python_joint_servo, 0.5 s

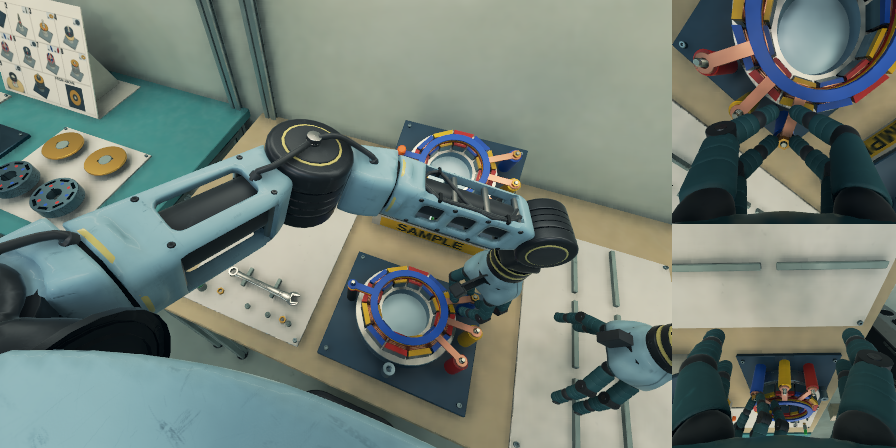R joints 81 86 -106 123 -93 60 36, 351 -291 987, 0 26 -97, -100 1 0, 112, tips 19 -66 132, 19 66 131, -19 66 131, -19 -66 131. L joints 78 -13 -103 64 86 -80 -56, 396 -124 973, -6 6 -100, 70 71 0, 9, tips 18 13 131, 19 -12 131, -19 -13 132, -19 13 131. Torso joints 843. Base. Camera 119 24 1530, 51 21 -83, 38 -93 0
right.servo_j([1.406, 1.496, -1.850, 2.153, -1.614, 1.050, 0.622])
right.gripper.move(0.112)
right.move_thumb(0.019, -0.066, 0.132)
right.move_index(0.019, 0.066, 0.131)
right.move_middle(-0.019, 0.066, 0.131)
right.move_ring(-0.019, -0.066, 0.131)
left.servo_j([1.363, -0.223, -1.796, 1.121, 1.509, -1.393, -0.974])
left.gripper.move(0.009)
left.move_thumb(0.018, 0.013, 0.131)
left.move_index(0.019, -0.012, 0.131)
left.move_middle(-0.019, -0.013, 0.132)
left.move_ring(-0.019, 0.013, 0.131)
torso.move(0.843)
base.move(0.000, 0.000, 0.000)

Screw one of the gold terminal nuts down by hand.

right.servo_j([1.402, 1.492, -1.853, 2.148, -1.617, 1.044, 0.621])
right.move_index(0.019, 0.066, 0.132)
right.move_middle(-0.019, 0.066, 0.132)
right.move_ring(-0.019, -0.067, 0.131)
left.servo_j([1.377, -0.237, -1.823, 1.102, 1.505, -1.390, -1.438])
left.move_middle(-0.019, -0.010, 0.130)
left.move_ring(-0.019, 0.011, 0.131)
torso.move(0.845)
